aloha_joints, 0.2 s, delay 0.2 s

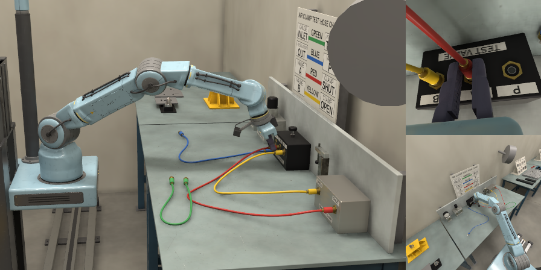R joints 28 54 27 56 -37 61 -21, 768 -190 922, 39 -1 -92, 0 100 -1, 13. Torso joints 428. Base. Camera 248 -1956 1519, 15 94 -30, 99 -15 2
[0.490, 0.940, 0.479, 0.983, -0.654, 1.057, -0.374, 0.19, 0.428, 0.000, 0.000, 0.000]

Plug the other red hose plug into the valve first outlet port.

[0.460, 0.987, 0.471, 0.881, -0.666, 1.106, -0.406, 0.00, 0.428, 0.000, 0.000, 0.000]
